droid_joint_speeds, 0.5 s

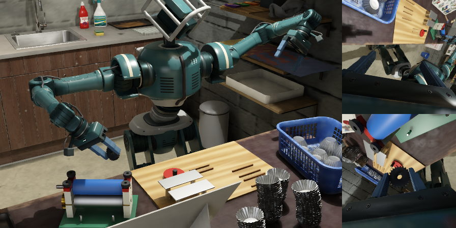R joints 71 91 -68 97 -48 83 48, 387 -389 177, 11 66 -74, -65 -52 -56, 48. L joints 54 113 -30 100 148 -104 12, 264 420 346, 10 -61 -79, -2 -79 61, 110. Torso joints 383. Base. Camera 1522 -715 851, -82 39 -42, 43 90 0

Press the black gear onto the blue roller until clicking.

[-0.03, -0.02, 0.15, -0.91, 0.00, 0.46, 0.93, 0.65, 0.00, 0.00, 0.00, 0.00, 0.00, 0.00, 0.00, 0.00, 0.000, 0.000, 0.000, 0.000]
